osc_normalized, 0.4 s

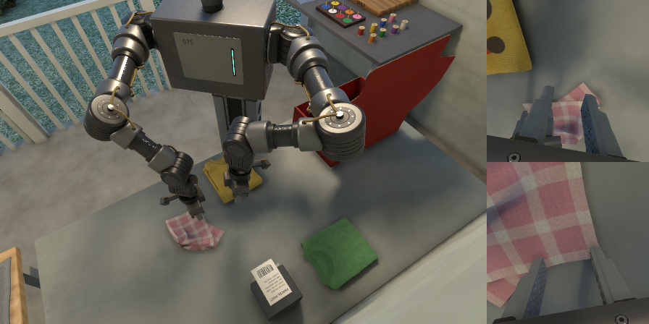R 475 -2 813, -3 2 -100, -76 -65 1, 45. L 445 154 951, 9 -10 -99, 92 38 4, 30. Base. Camera 866 322 1777, -55 -18 -82, -25 97 -5

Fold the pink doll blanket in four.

[0.003, 0.006, -0.082, 0.000, 0.000, 0.006, 0.17, 0.000, 0.000, 0.000, 0.000, 0.000, 0.000, 0.46, 0.000, 0.000, 0.000]
